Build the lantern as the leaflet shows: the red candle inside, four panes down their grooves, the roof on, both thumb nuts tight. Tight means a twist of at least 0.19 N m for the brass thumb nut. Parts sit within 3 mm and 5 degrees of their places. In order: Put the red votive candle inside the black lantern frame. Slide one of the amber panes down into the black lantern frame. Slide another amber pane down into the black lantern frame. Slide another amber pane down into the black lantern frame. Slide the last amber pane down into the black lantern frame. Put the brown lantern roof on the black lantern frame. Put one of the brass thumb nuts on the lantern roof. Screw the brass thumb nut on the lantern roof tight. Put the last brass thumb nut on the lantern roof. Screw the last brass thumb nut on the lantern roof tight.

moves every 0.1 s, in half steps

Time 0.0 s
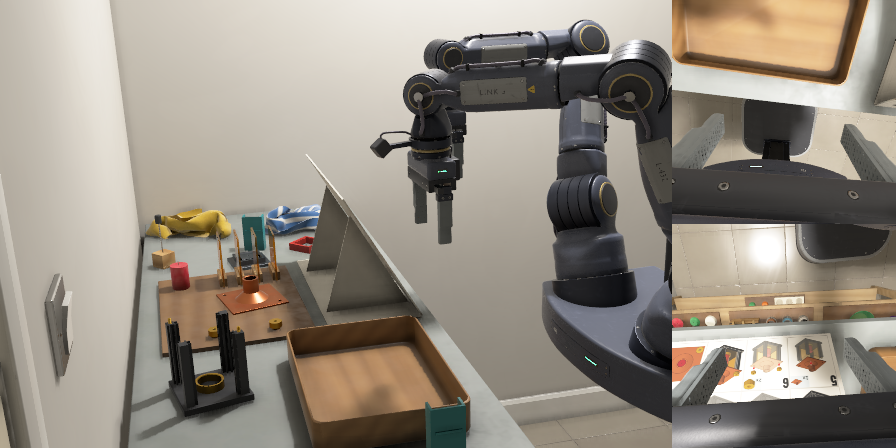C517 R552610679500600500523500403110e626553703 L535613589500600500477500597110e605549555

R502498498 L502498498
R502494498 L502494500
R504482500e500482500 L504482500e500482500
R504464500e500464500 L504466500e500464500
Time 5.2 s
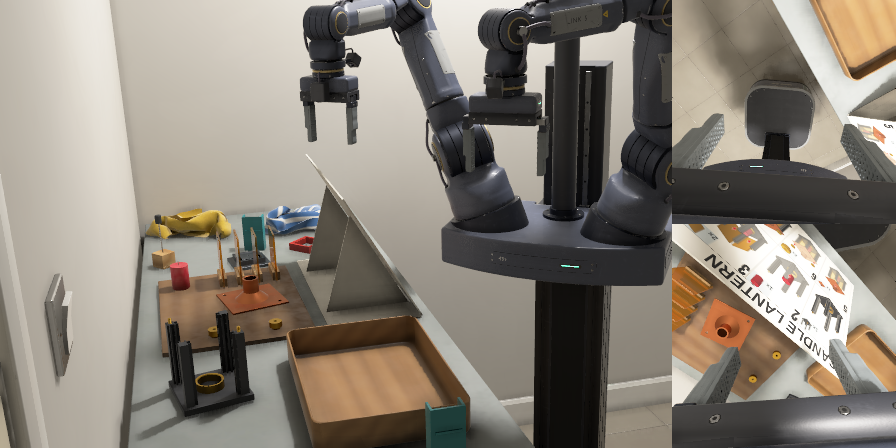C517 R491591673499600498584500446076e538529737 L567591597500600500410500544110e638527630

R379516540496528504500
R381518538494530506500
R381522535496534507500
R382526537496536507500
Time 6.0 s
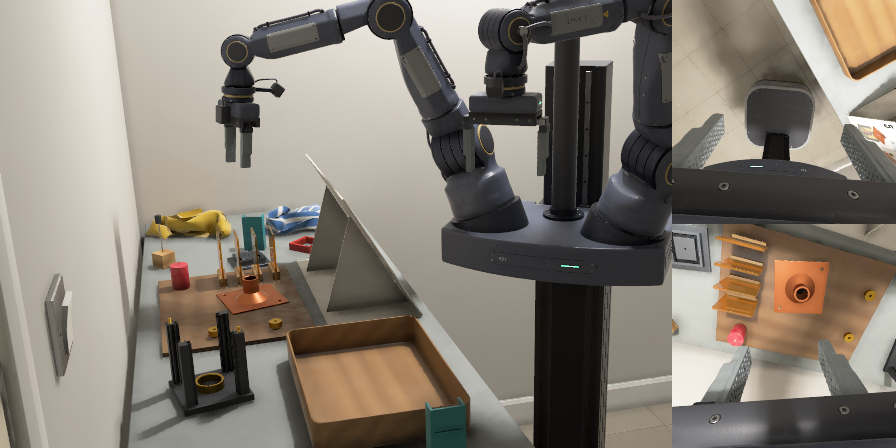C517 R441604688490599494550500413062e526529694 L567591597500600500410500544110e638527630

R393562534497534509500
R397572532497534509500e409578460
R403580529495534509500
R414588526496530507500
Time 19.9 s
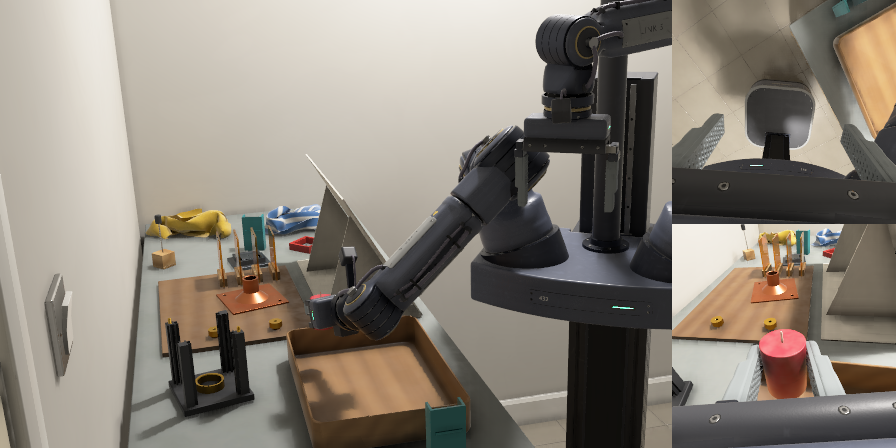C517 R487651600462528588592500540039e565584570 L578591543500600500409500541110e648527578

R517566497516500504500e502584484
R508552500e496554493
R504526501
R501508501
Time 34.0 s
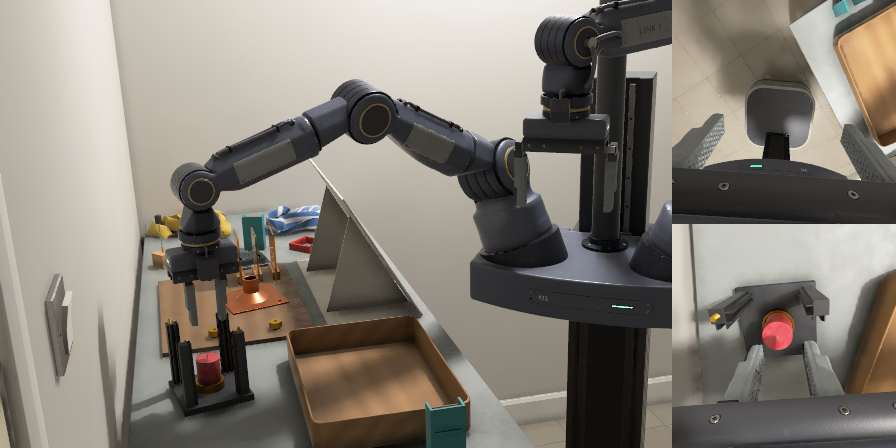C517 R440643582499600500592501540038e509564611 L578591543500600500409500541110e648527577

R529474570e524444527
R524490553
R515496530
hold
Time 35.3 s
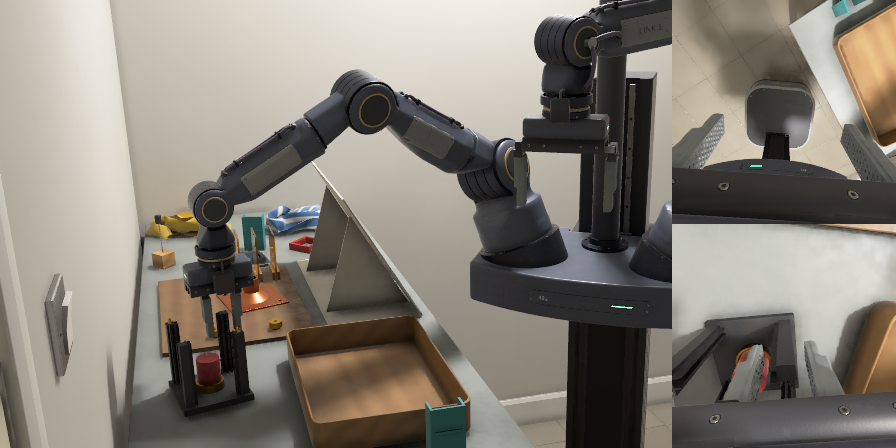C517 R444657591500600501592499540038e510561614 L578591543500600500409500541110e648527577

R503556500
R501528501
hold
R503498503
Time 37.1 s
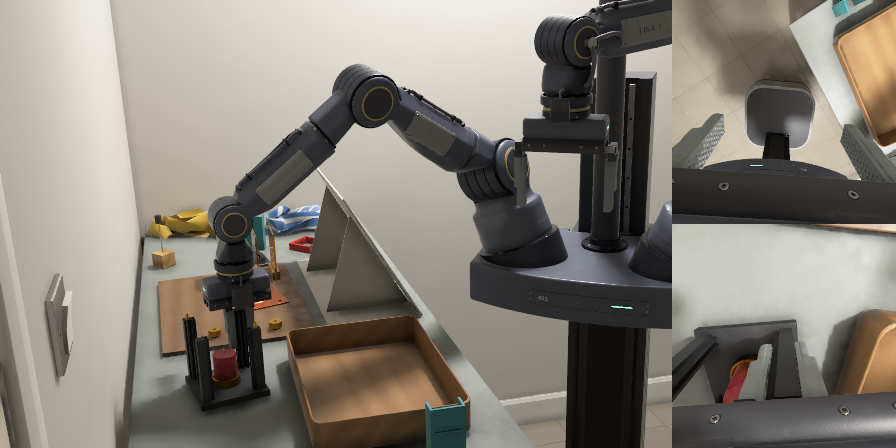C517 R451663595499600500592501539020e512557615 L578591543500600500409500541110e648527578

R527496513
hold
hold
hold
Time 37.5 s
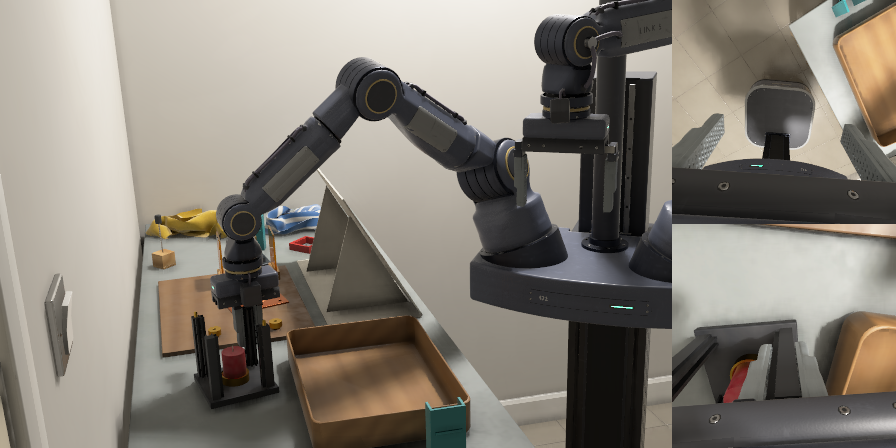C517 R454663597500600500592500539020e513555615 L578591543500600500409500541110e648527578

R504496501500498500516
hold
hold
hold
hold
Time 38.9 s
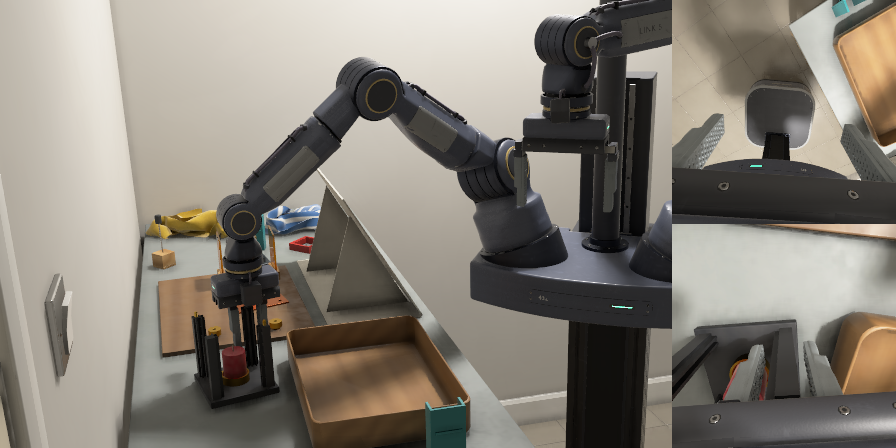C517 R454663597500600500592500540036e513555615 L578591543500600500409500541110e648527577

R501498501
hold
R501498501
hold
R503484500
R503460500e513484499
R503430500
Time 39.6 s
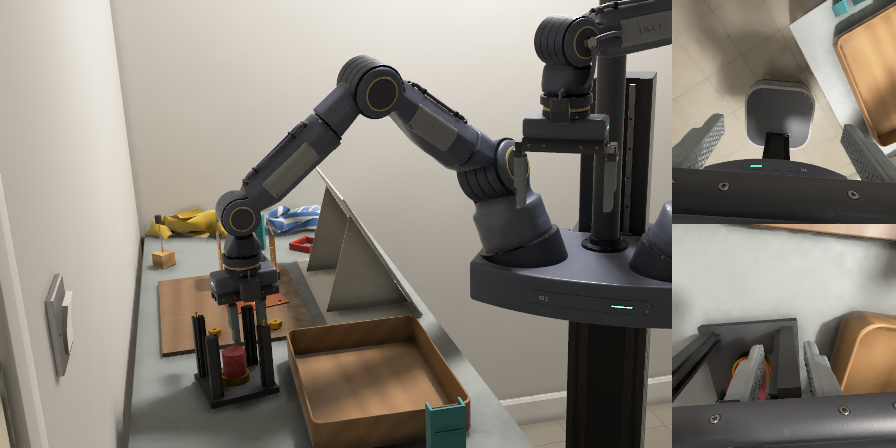C517 R454660597500600500592500540036e514554616 L578591543500600500409500541110e648527577

R503408500
R500412506
R498436513
R493462535501502499500
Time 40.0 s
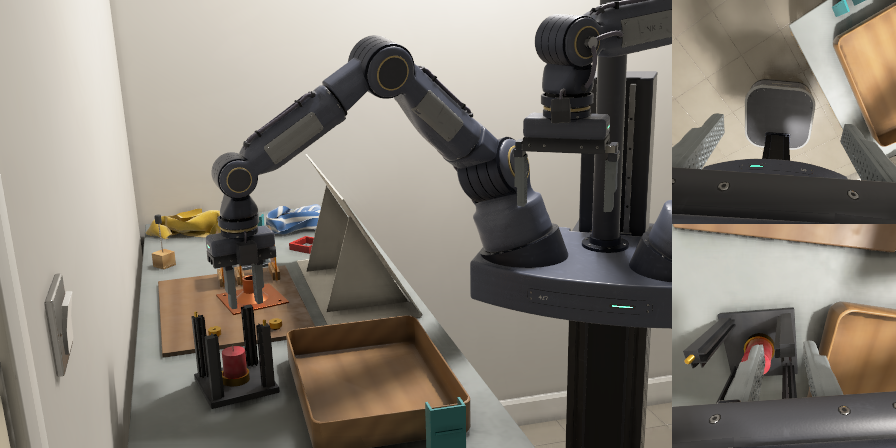C517 R453644598500600500592500540036e518546620 L578591543500600500409500541110e648527577

R485482568
R479494599500504500500
R473496621499506501500
R472496626500506500500e481502544
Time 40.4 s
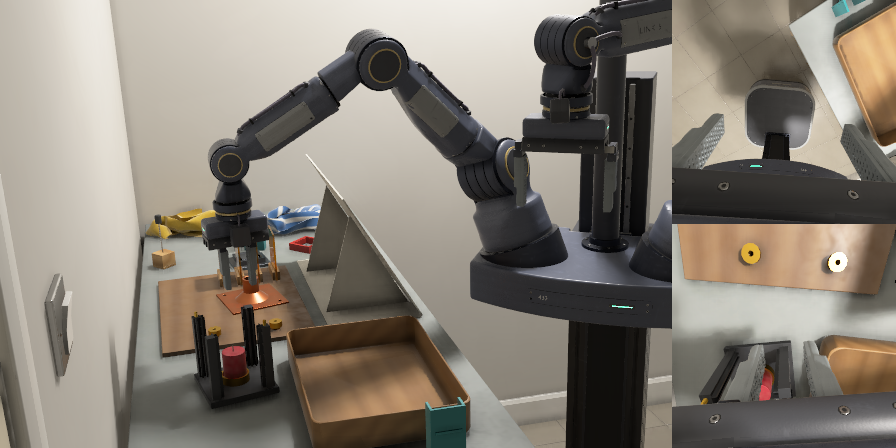C517 R449642615500600500593500537036e516544628 L578591543500600500409500541110e648527577

R471498633500506500500e477508542
R472498631500508500488
R472496631500508500500
R471496630501508501500
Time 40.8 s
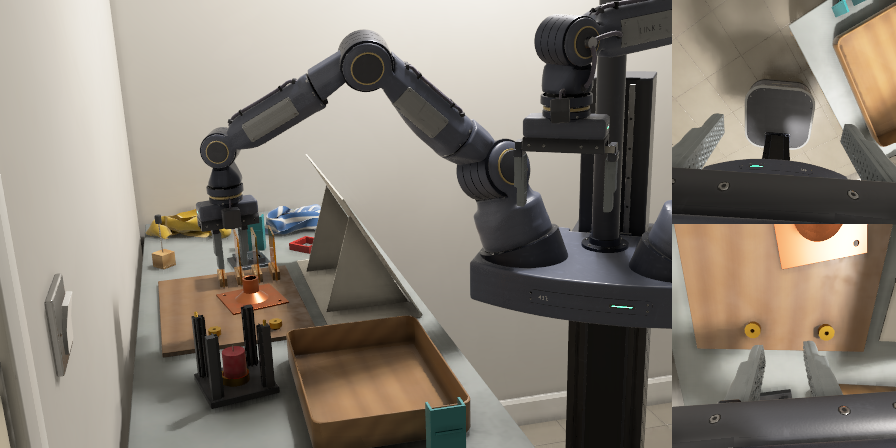C517 R442642642500600500595500532029e511546637 L578591543500600500409500541110e648527577

R472498631501508501500
R472498628500508500500
R472496631500506500500
R472498628500506500500
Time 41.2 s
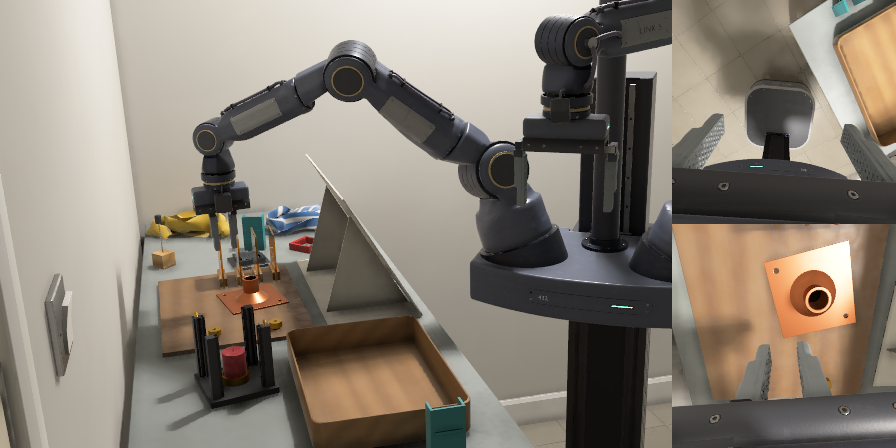C517 R435641669501600500596499527024e504553648 L578591543500600500409500541110e648527577

R472498631501506501500
R472498628501506501500
R473496619499506501500
R478498600
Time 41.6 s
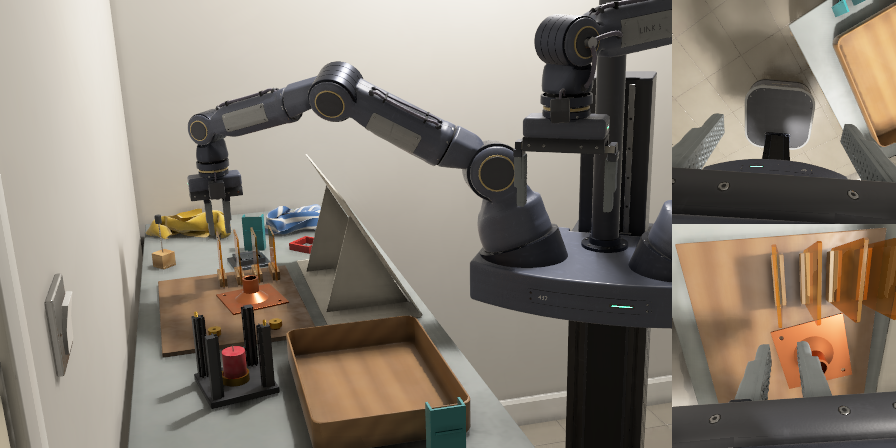C517 R429641695501600500597499523024e497564662 L578591543500600500409500541110e648527577

R484498575501502501500
R493498544
hold
hold
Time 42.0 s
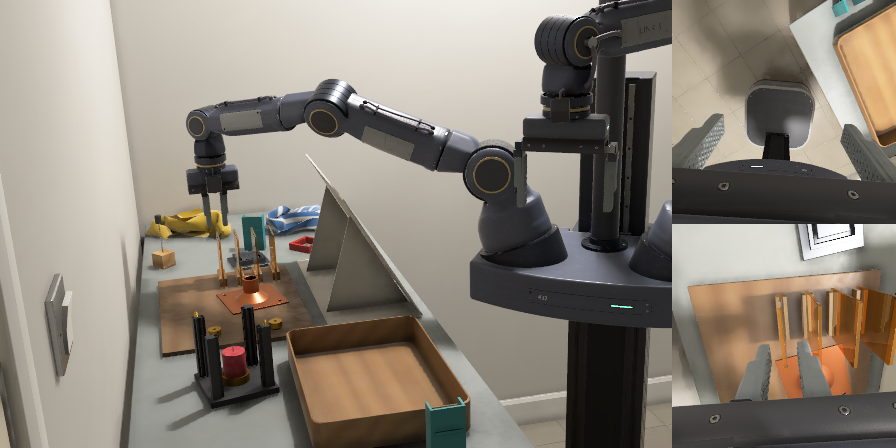C517 R426641706500600501598499522024e495572670 L578591543500600500409500541110e648527577

hold
hold
R503516500
R501534499499502499500
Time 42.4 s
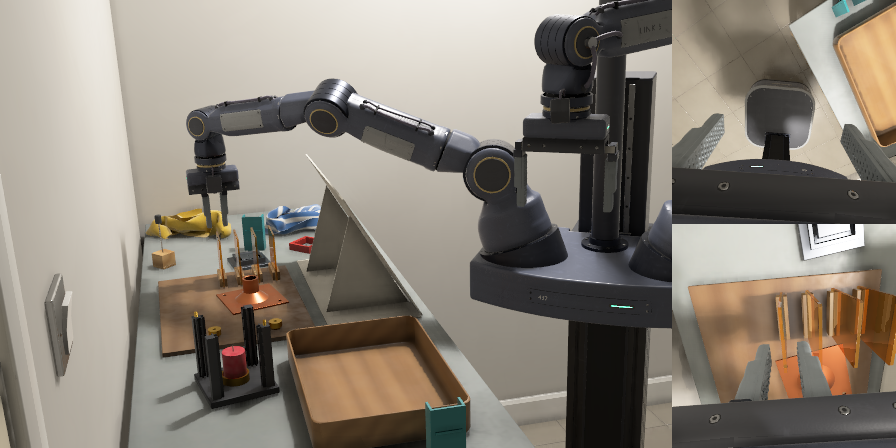C517 R426642706500600501598500522024e495572670 L578591543500600500409500541110e648527577

R501546499
R503546500e492524494
R504538501
R503528500
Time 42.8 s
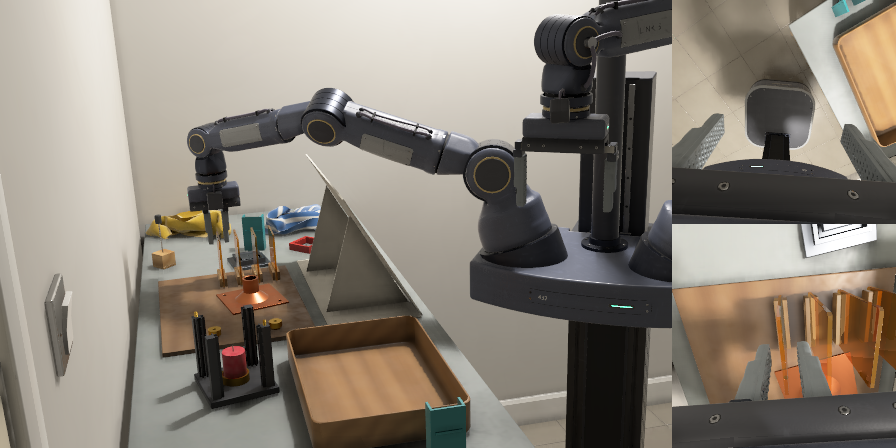C517 R426652706501600500598499521024e493577669 L578591543500600500409500541110e648527577

R503514500
hold
hold
R504498501500500503476
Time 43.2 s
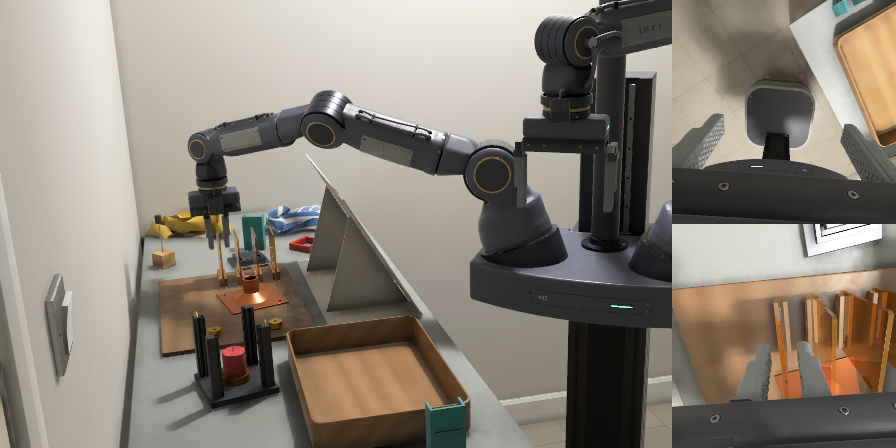C517 R426654706501600500598499521024e493578669 L578591543500600500409500541110e648527577

hold
R503498500500500500500
hold
hold
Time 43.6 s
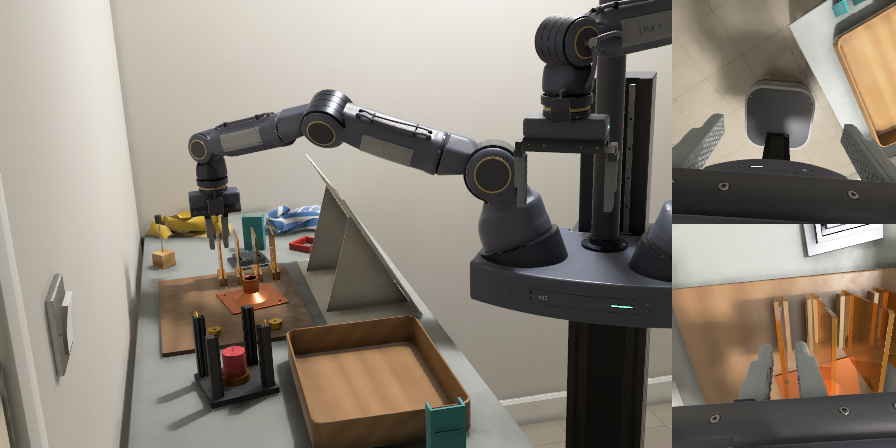C517 R426654705500600500598499521020e493577669 L578591543500600500409500541110e648527577

hold
hold
hold
R504494501
R504474501
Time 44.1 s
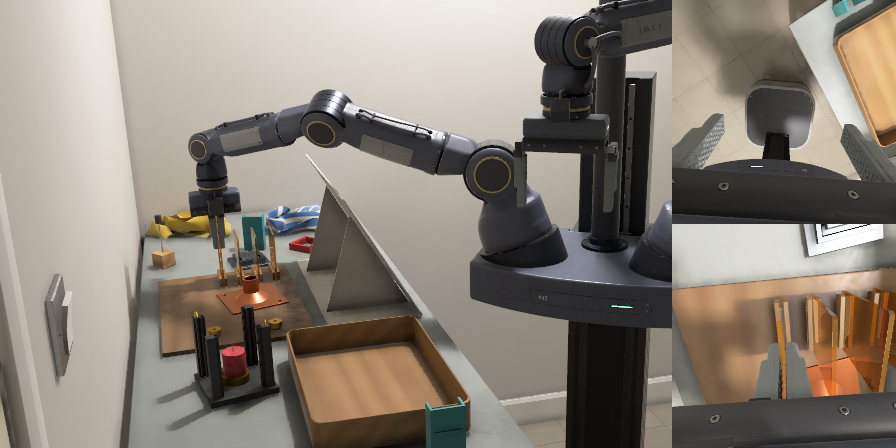C517 R426654706500600500598500521003e493577669 L578591543500600500409500541110e648527577

R504446501
R503416500
R503404500
R501414501
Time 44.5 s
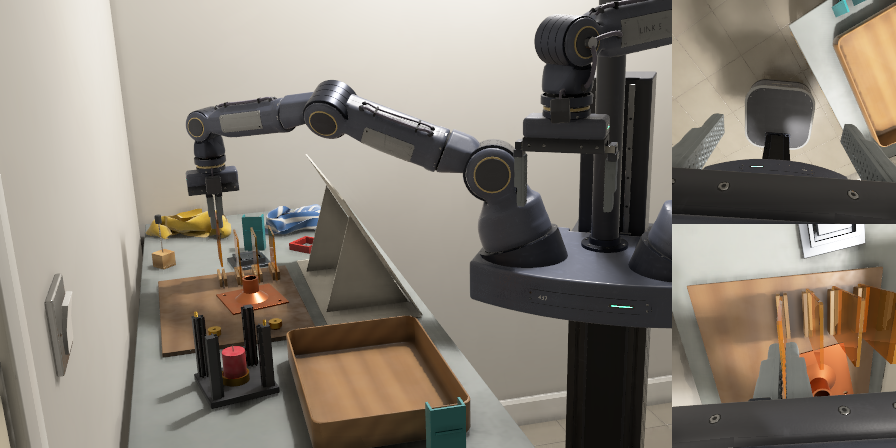C517 R426639706500600501598500521003e495572670 L578591543500600500409500541110e648527577

R503438500
R503466500
hold
hold
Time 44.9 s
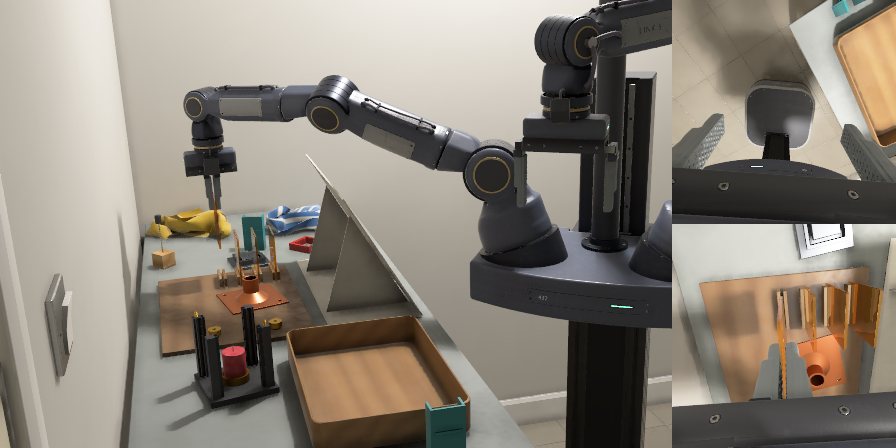C517 R426631706501600500598499521003e496571671 L578591543500600500409500541110e648527577

hold
R504474496500504500500
R506448483500508500500
R512434452499516501500
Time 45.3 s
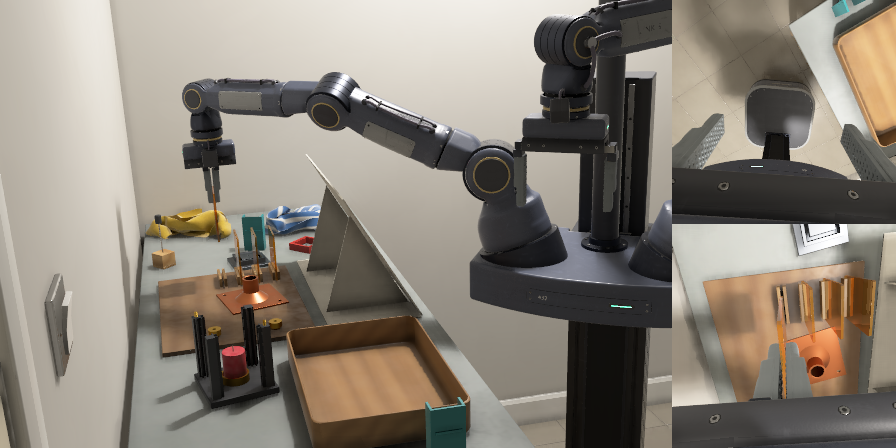C517 R426625703500600501598499517003e497569670 L578591543500600500409500541110e648527577

R519440420499522501500
R524458390500528500500
R527480379501532499500e533436414
R528494372500536500500e535446418
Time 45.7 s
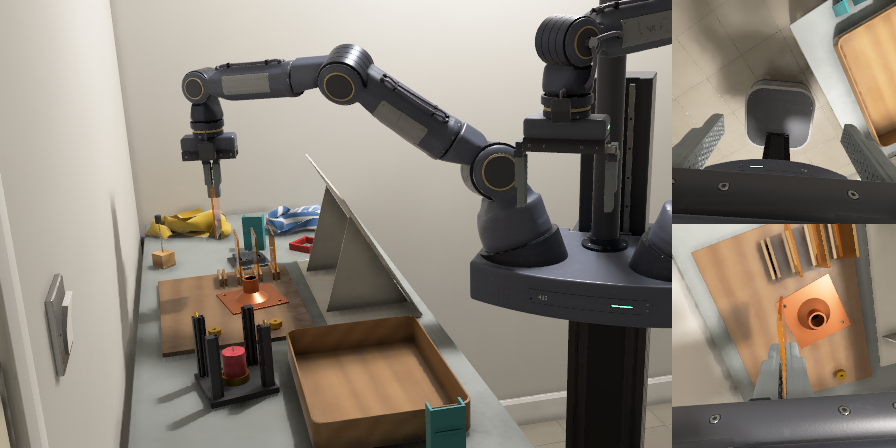C517 R431618680500600500600500496003e503554656 L578591543500600500409500541110e648527577

R528496369500540500500
R528498372500540500500
R527496370500542500500
R528498372500544500500
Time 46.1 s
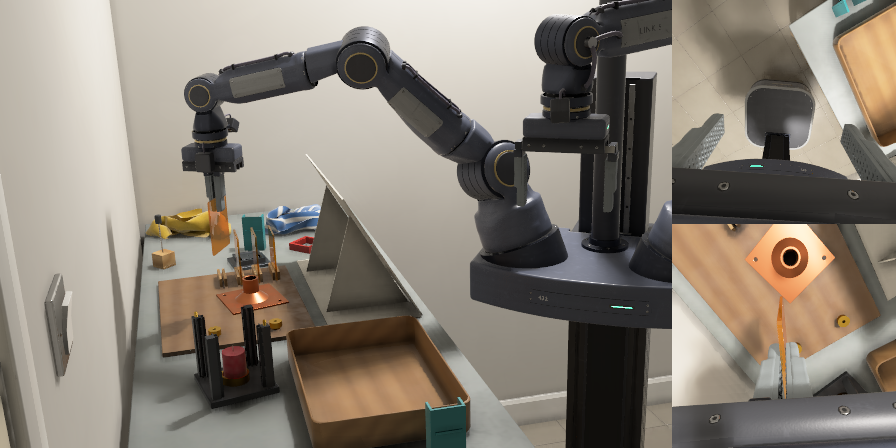C517 R436618654500600501595500468003e511545642 L578591543500600500409500541110e648527577

R528498369499546499500
R528498369499546499500
R527498373500546500500
R527498373499544501500
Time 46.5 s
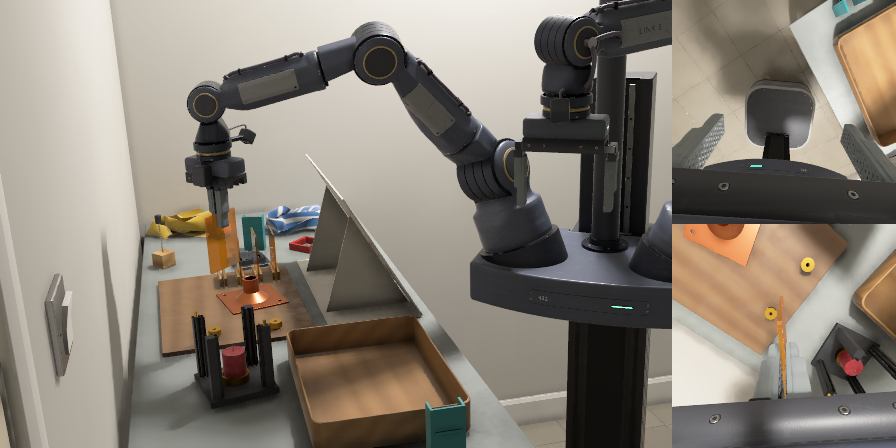C517 R441618626500600501579500439003e517542632 L578591543500600500409500541110e648527577

R528498372499544501500e519506437
R528496372500542500500
R527498373500538500500
R527498370499536501500
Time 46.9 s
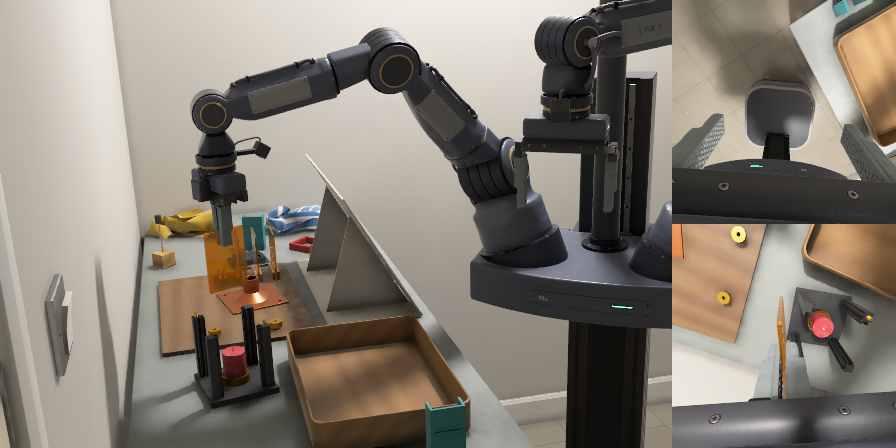C517 R447618599500600501558501418003e521544619 L578591543500600500409500541110e648527577

R527498373500534500500
R525498380499530499500
R524504393497524500500
R519514420499518501500
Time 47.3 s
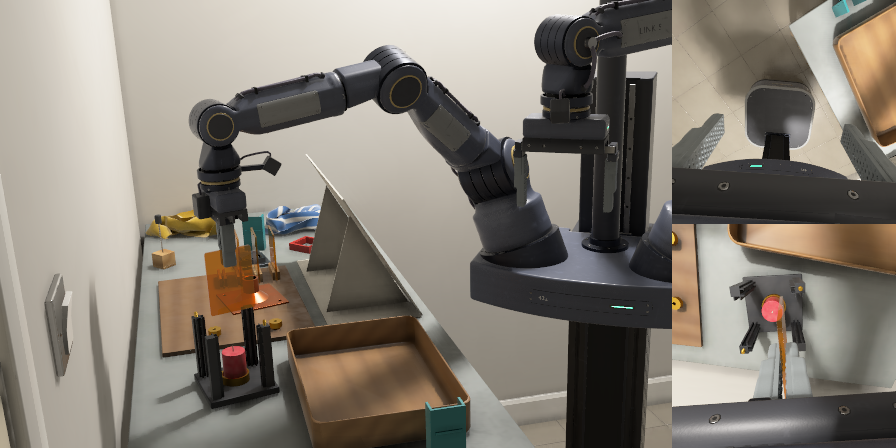C517 R451619575500600500541500409003e522551608 L578591543500600500409500541110e648527577

R513522453500510500500
R507516482
hold
R503498500499500501500
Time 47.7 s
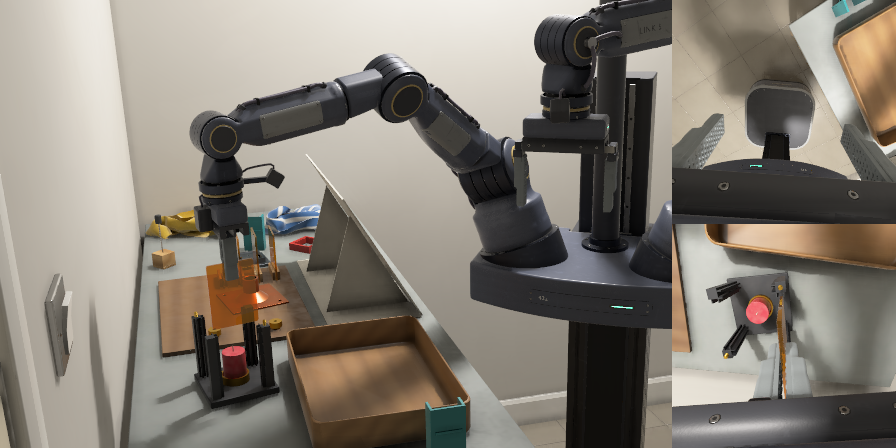C517 R452622571501600500538500407003e522554604 L578591543500600500409500541110e648527578

hold
hold
R504500504
R503504506
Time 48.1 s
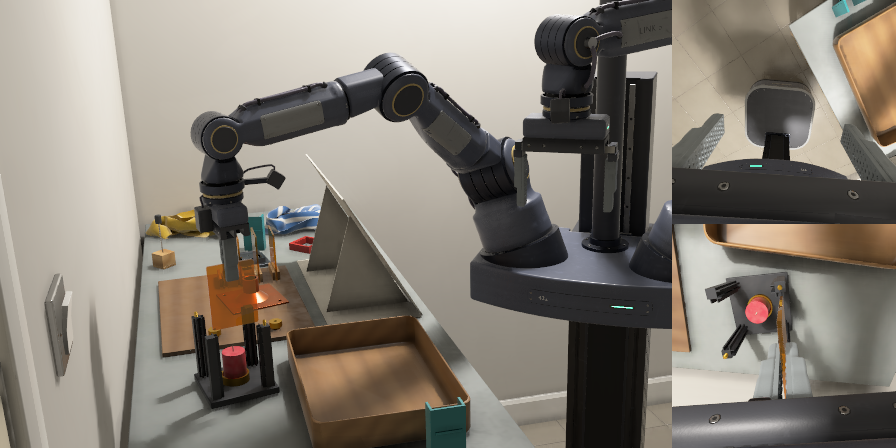C517 R452623571500600500538500407003e523554604 L578591543500600500409500541110e648527577

R503508506
R503512503
R504518501
R504522501
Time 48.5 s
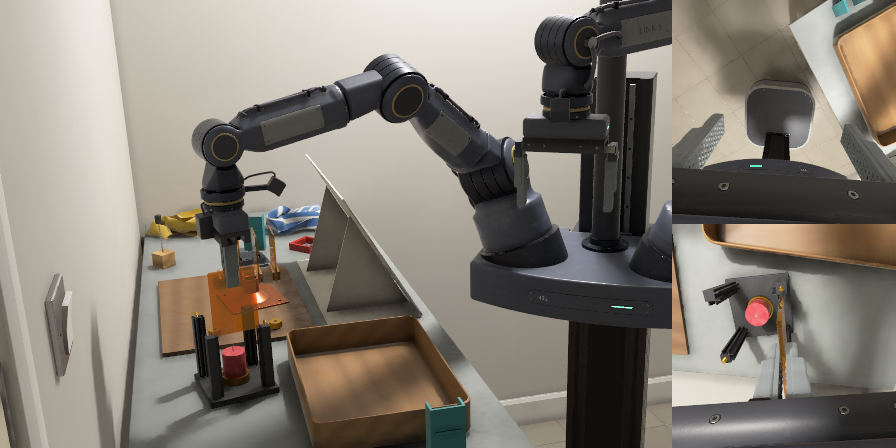C517 R452626572500600500538500407003e522554604 L578591543500600500409500541110e648527577

R504534501
R501546501500500500500e496520484
R501556501
R503564500
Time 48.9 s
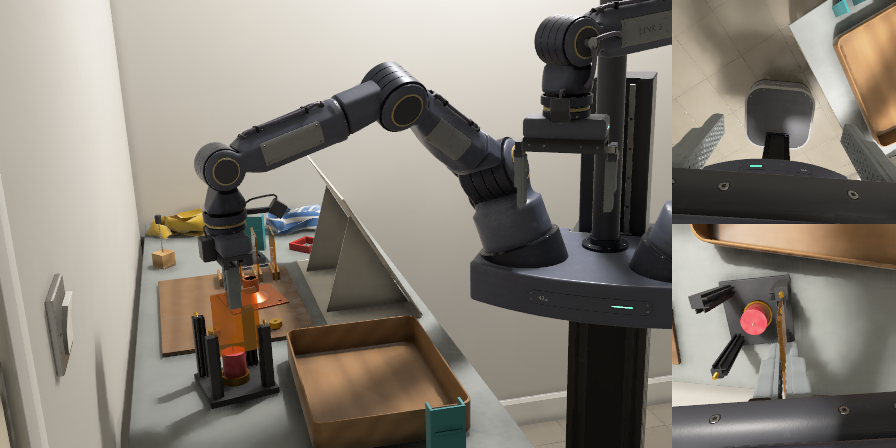C517 R452637572501600501538500407003e522557602 L578591543500600500409500541110e648527577

R503568500
R503562500
R503552500
R503540500
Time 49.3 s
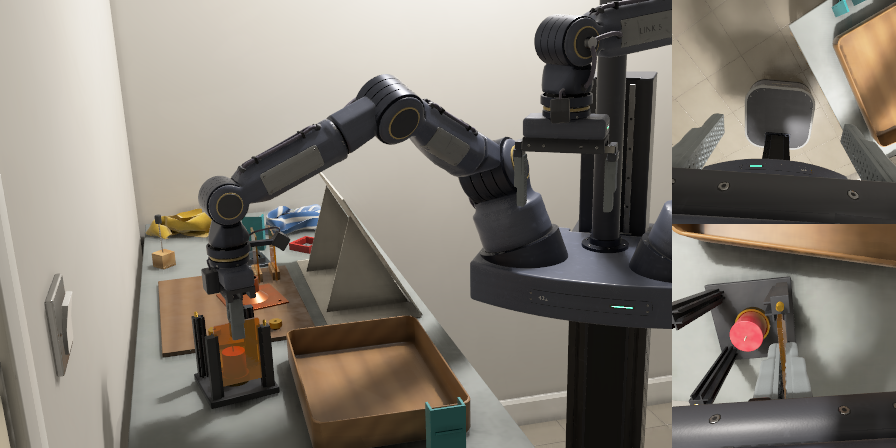C517 R452650572501600501538500407003e520562599 L578591543500600500409500541110e648527577

R503528500
R503516500
R503506500
hold
hold
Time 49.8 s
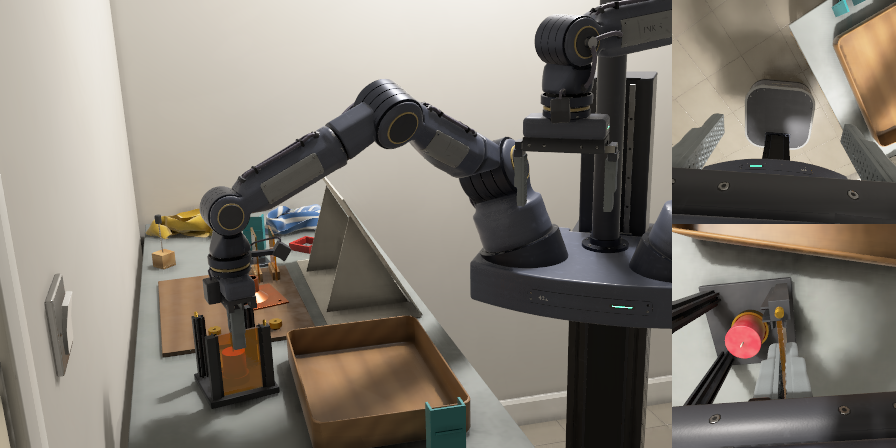C517 R452653572500600500538500408003e519564599 L578591543500600500409500541110e648527577

R503500500500500500514
hold
hold
hold
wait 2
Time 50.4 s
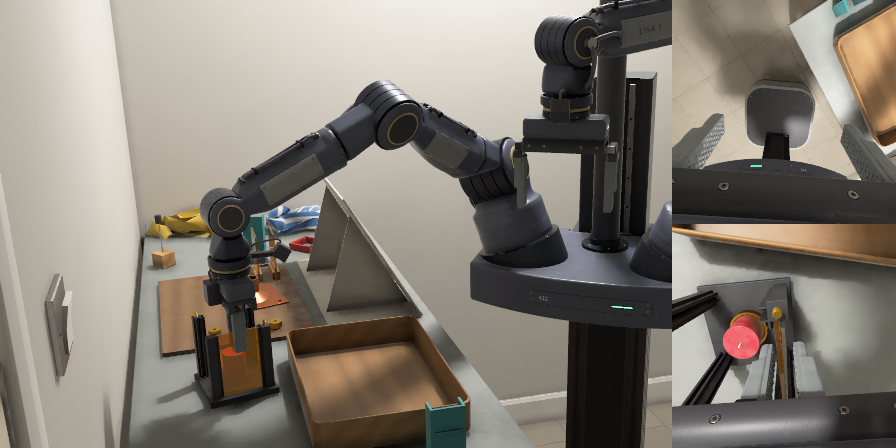C517 R452653571501600500538500408017e519564599 L578591543500600500409500541110e648527577

hold
hold
hold
R501472501
R501448501
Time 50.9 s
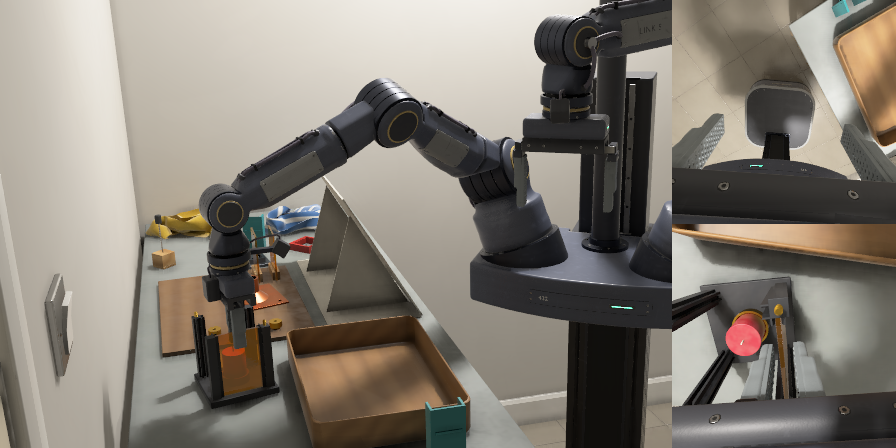C517 R452650571500600500538500408017e519563599 L578591543500600500409500541110e648527577

R503440509500496500500
R501452521500492500507
R498470549500488500500
R492484581500482500500e498470530
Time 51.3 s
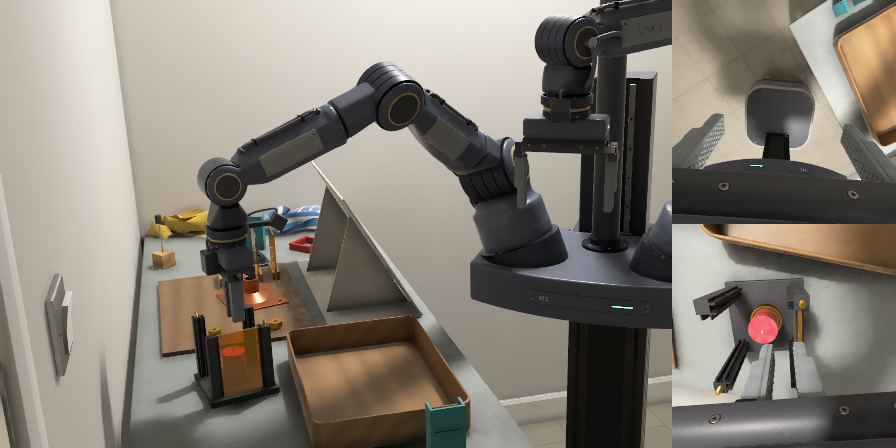C517 R451642578500600500544500410017e520557603 L578591543500600500409500541110e648527577

R491496610500476500500
R489498626500470500500
R489498631500464500500
R489496631500460500500
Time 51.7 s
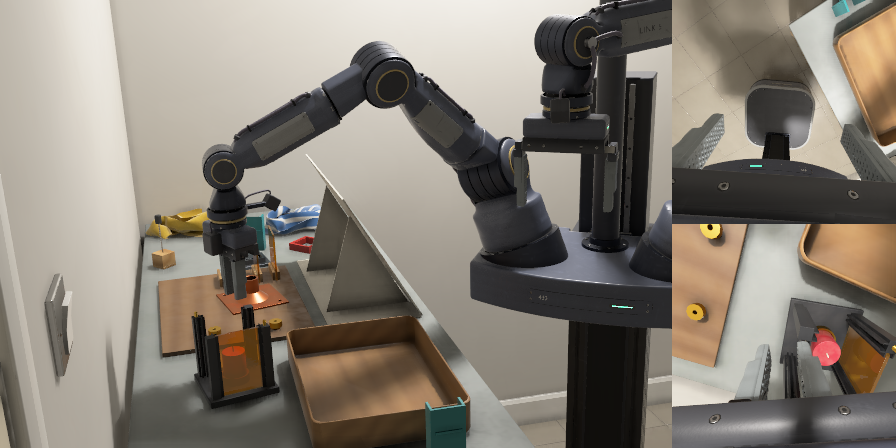C517 R449642601500600500561500420024e518550614 L578591543500600500409500541110e648527577

R488498630500458500500
R489498631500458500500
R489498631500456500500
R489496631500454500500e482496559
